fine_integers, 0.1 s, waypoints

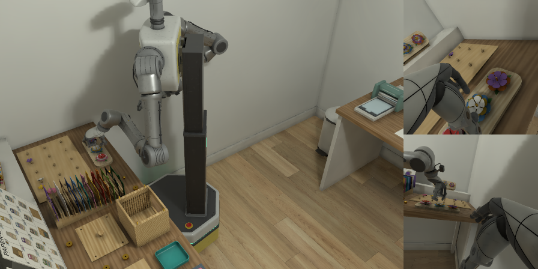R 162 -141 58, 32 54 -78, 87 16 47, 104, tips 9 -10 133, 25 112 135, 6 113 135, -11 113 131. L 401 159 45, 1 -12 -99, -99 -16 1, 26, tips 15 -21 122, 17 -80 123, 7 -47 80, -11 -44 71. Base. Camera -226 1709 1349, 3 -79 -62, -100 -4 0
16154,-14058,5822,-17238,-23397,-10175,10370,876,-1001,13306,2485,11232,13489,647,11272,13532,-1136,11316,13132,40058,15928,4476,23324,-19793,1318,2585,1491,-2133,12184,1663,-7997,12346,703,-4679,8013,-1060,-4365,7097,0,0,0

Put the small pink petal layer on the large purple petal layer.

16134,-14039,5828,-17067,-23450,-10310,10370,878,-985,13311,2491,11222,13493,654,11266,13535,-1140,11305,13136,40157,15937,4975,23478,-19654,1249,2597,1488,-2125,12186,1649,-8002,12340,704,-4682,8031,-1059,-4343,7079,-1,1,2
